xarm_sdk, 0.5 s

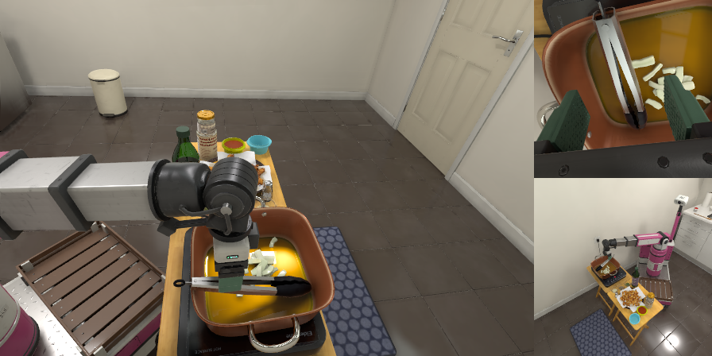R 325 -616 201, -3 2 -100, 68 73 0, 75. Camera 90 -828 654, 67 42 -61, 58 -81 8
arm.set_servo_cartesian([325.0, -615.7, 200.9, -179.8, -2.0, 137.1])
arm.set_gripper_position(678)

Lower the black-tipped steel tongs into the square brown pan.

arm.set_servo_cartesian([286.3, -569.1, 287.8, -179.8, 4.7, 137.1])
arm.set_gripper_position(845)
